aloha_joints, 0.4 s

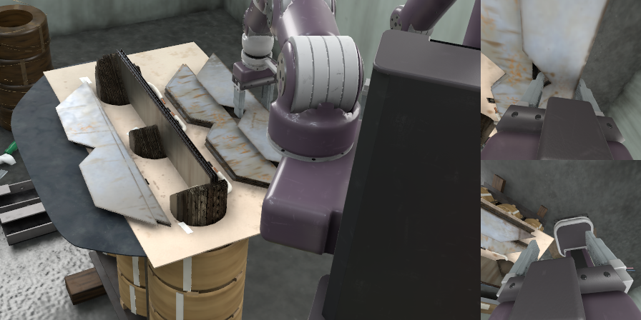R joints -38 42 21 85 0 32 38, 406 82 165, 0 0 -100, 0 -100 0, 94. L joints 23 82 7 47 0 44 21, 546 401 36, 0 0 -100, 71 -71 0, 63. Torso joints 700. Camera -731 88 902, 76 20 -62, 30 -95 6
[0.410, 1.429, 0.128, 0.824, 0.000, 0.762, 0.374, 0.67, -0.664, 0.735, 0.372, 1.477, -0.001, 0.558, 0.665, 1.00, 0.700]

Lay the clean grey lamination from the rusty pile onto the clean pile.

[0.409, 1.371, 0.141, 0.869, -0.002, 0.761, 0.377, 0.59, -0.664, 0.735, 0.372, 1.478, -0.001, 0.556, 0.665, 1.00, 0.701]
